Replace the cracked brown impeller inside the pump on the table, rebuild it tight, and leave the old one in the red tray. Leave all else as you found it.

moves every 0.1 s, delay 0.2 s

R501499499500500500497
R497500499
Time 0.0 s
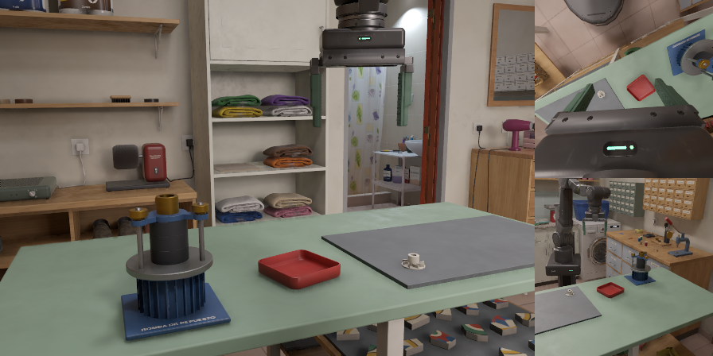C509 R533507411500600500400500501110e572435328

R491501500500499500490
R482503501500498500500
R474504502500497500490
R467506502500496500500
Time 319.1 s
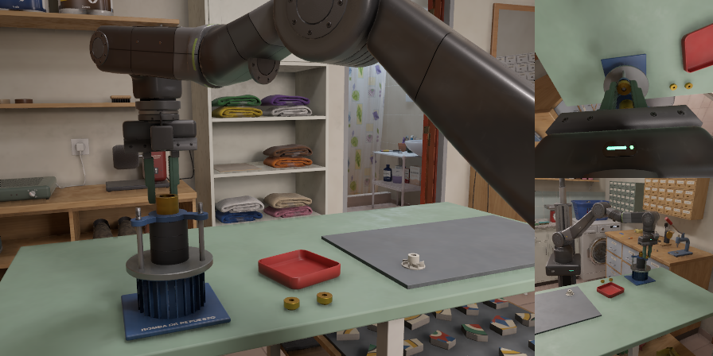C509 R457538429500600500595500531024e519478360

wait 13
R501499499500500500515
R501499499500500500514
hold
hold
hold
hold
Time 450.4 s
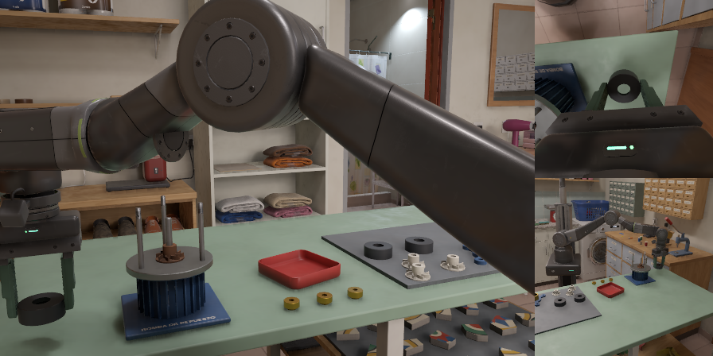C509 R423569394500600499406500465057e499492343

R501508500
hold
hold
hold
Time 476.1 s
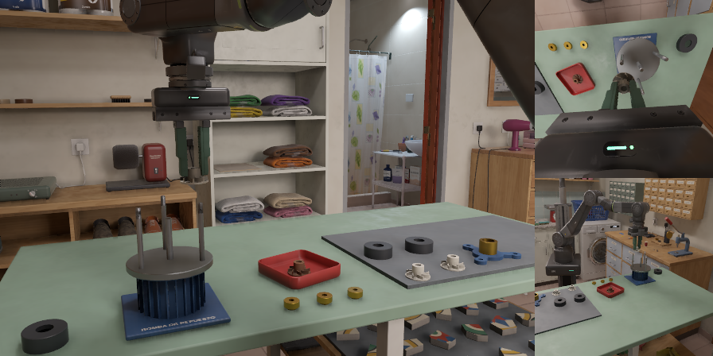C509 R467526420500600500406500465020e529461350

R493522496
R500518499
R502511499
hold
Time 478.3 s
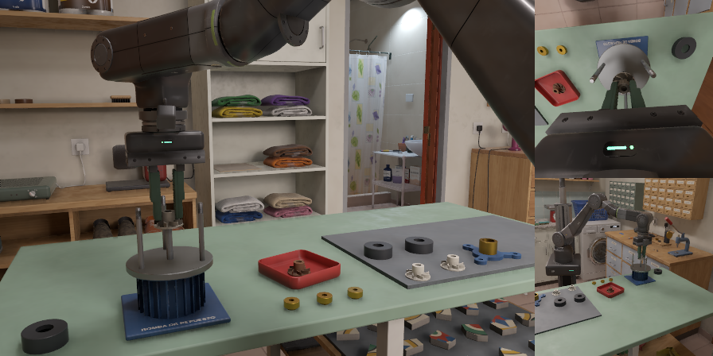C509 R462542417500600500406500465020e525465351

R501503499
R501503499
R501504499
R500504500
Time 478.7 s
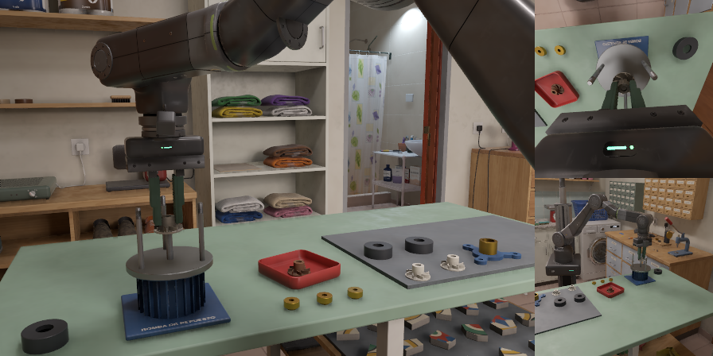C509 R462544417500600500406500465020e524466351

R500503500
R501503499
R501503499
R501503499
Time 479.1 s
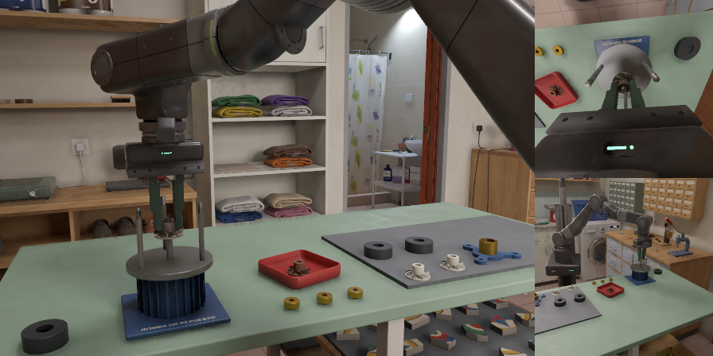C509 R462546417500600500406500465020e524466351

R501504499
R501504499
R501503499
R501503499
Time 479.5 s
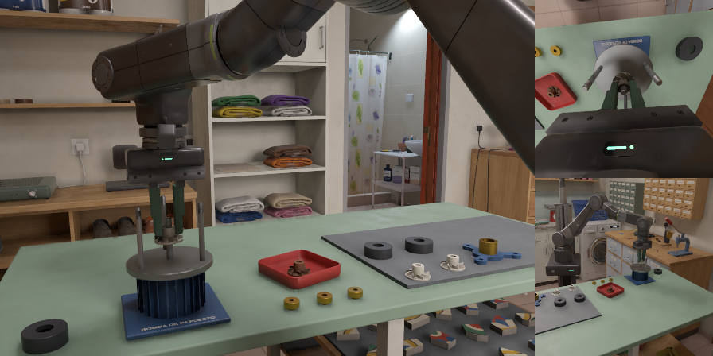C509 R462548417500600500406500465020e524467351

R501503499
R501503499
R501503499
R501503499
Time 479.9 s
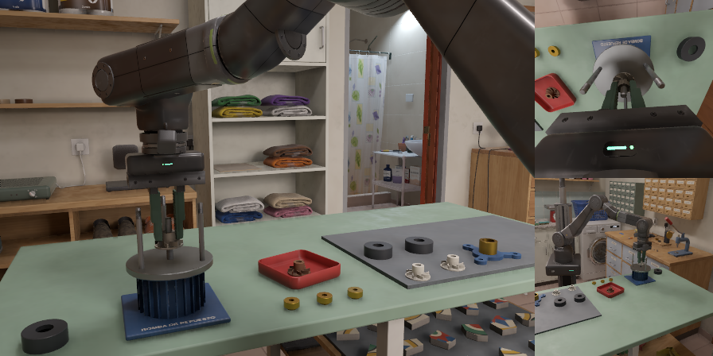C509 R462550417500600500406500465020e524467352

R501504499
R501504498
R501503498
R501503499
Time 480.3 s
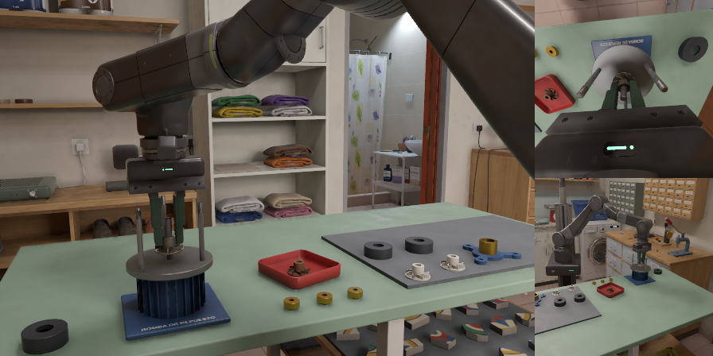C509 R462552417500600500406500465020e523467352

R501504499
R501504499
R501503499
R500503499
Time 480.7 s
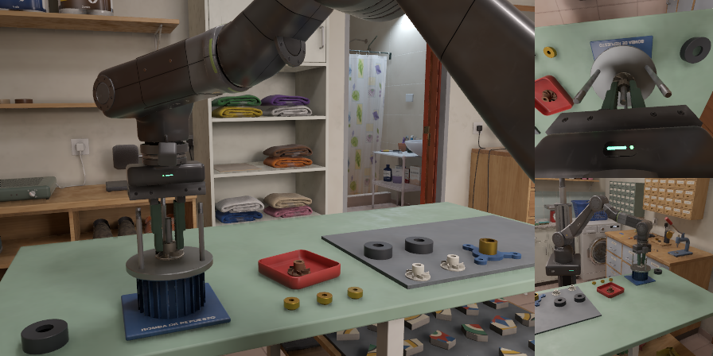C509 R462554417500600500406500465020e523468352

R500503500
R501499499
hold
hold
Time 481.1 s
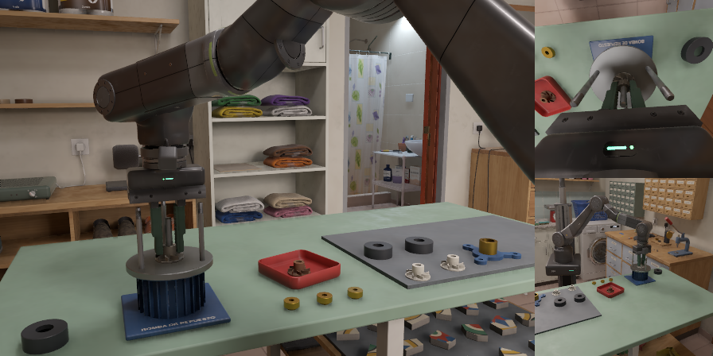C509 R462555417500600500406500465020e523468352

hold
hold
hold
R501499499500500500514
R501499499500501500511
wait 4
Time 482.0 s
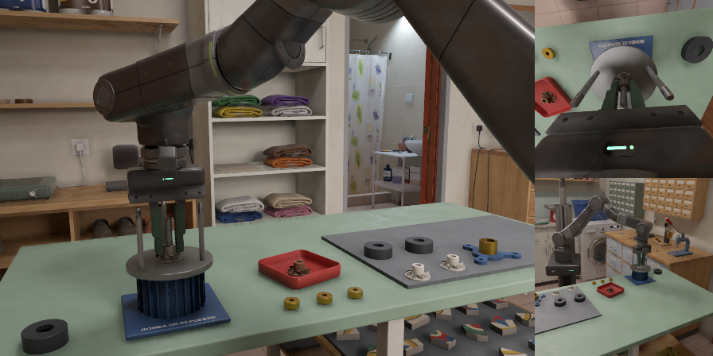C509 R462555417500600500406500466031e523468352

hold
R501493499
R501486499
R501477498
R501469498
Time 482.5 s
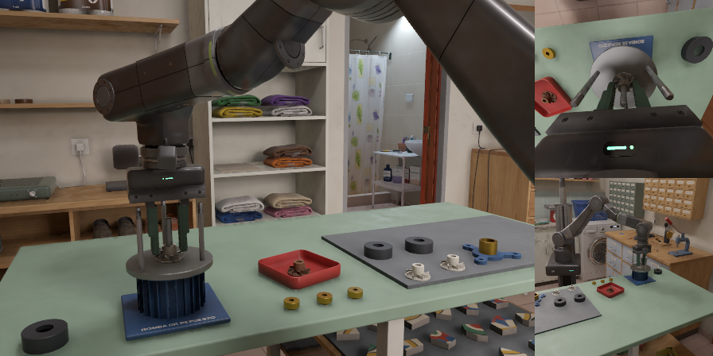C509 R462554417500600500406500466031e523468352

R501459499
R499453499500500500505
R488461493
R473474485500500500512
